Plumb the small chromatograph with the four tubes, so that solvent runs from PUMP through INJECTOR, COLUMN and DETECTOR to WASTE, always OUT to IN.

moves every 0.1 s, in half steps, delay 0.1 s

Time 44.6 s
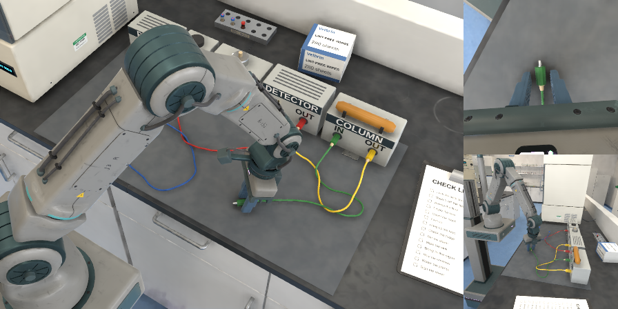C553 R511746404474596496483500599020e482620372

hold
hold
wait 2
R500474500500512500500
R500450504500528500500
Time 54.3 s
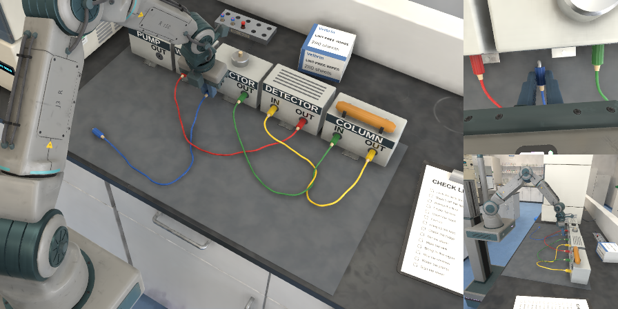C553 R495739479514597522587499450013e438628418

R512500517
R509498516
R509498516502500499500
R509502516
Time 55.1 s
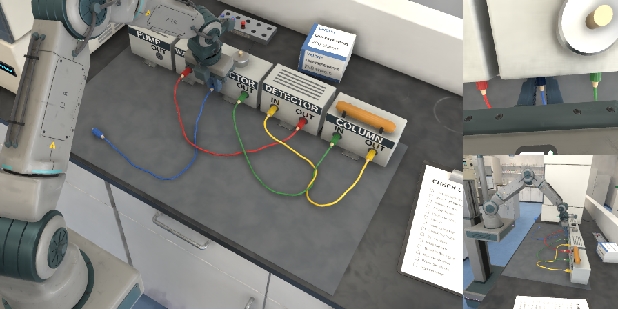C553 R498739484513597522587499450013e440632420

hold
R504502505
R499502498
hold
hold
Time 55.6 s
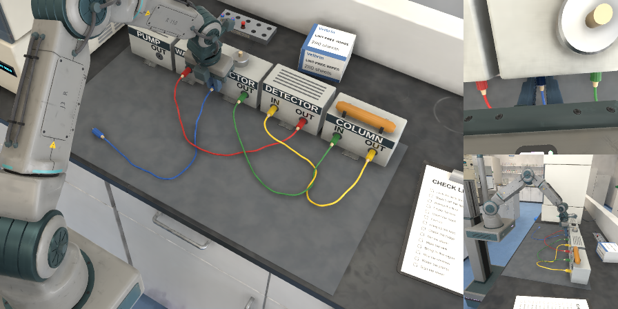C553 R498739484514596523587499450013e439631419

R499500498498500501515
hold
R499500498500500500500
hold
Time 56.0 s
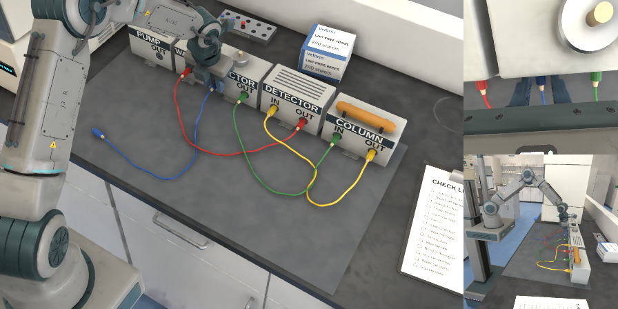C553 R498739484514596522587499450028e439631420

R500500500
hold
hold
hold
R493476488
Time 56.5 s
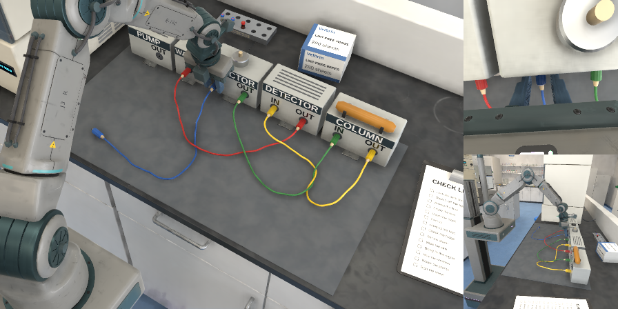C553 R498739484514596523587499450028e439631419

R483454475500494500500
R456448462500474500500
R428464454500454500500
R411484453500444500500
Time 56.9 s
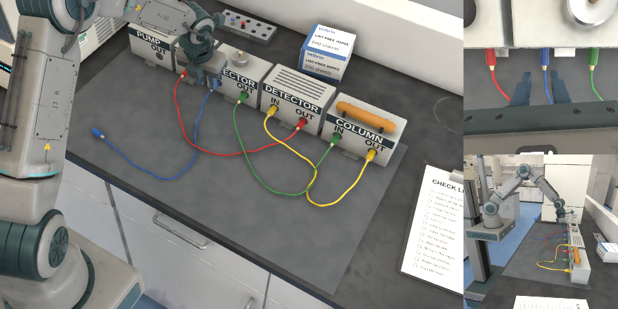C553 R489730477510596525594499466028e437620410

R403500452500442500500e490456450
R402508453498442501500
R400508454498442501500
R402508453498442501500
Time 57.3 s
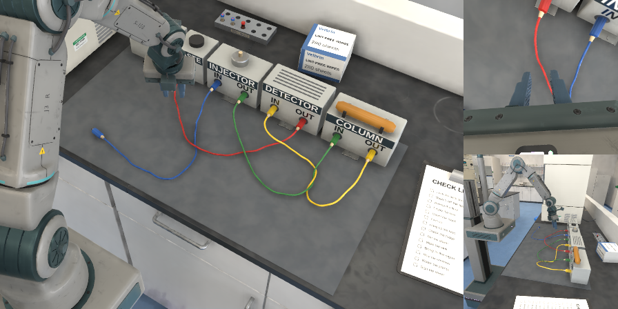C553 R468731468499596527600499508028e435611400

R403510452500444500500
R403510452501444502500
R401510451499442503500
R401510451498442501500
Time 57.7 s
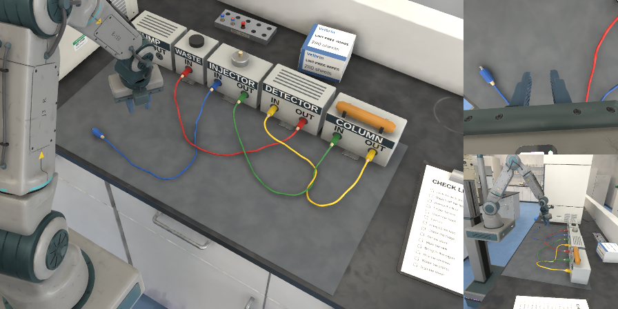C553 R447733459488596524588499548028e435607393

R404508454500446500500
R420506460500456500500
R442504471498470501500
R470504485498484501500
